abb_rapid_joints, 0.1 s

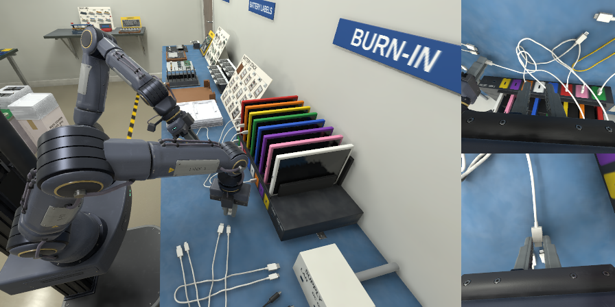R joints -1 37 8 82 -28 66 137, 534 -200 35, 0 -1 -100, 89 -46 0, 15. L joints 10 21 50 111 -56 41 55, 471 24 145, 52 -29 -81, 26 95 -17, 23. Torso joints 399. Base. Camera 432 -585 607, 20 74 -64, 97 -24 1
T_ROB_R: MoveAbsJ [-0.6,36.9,7.9,82.3,-27.5,66.3,136.9], vmax, fine, tool0;
T_ROB_R: g_MoveTo 15.4;
T_ROB_L: MoveAbsJ [10.5,21.3,50.1,110.7,-56.0,41.4,55.3], vmax, fine, tool0;
T_ROB_L: g_MoveTo 22.6;
Set_torso [399.4];
Set_base [0.0,0.0,0.0];

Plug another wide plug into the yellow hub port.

T_ROB_R: MoveAbsJ [-0.3,36.7,8.7,81.8,-27.9,66.9,133.5], vmax, fine, tool0;
T_ROB_R: g_MoveTo 12.8;
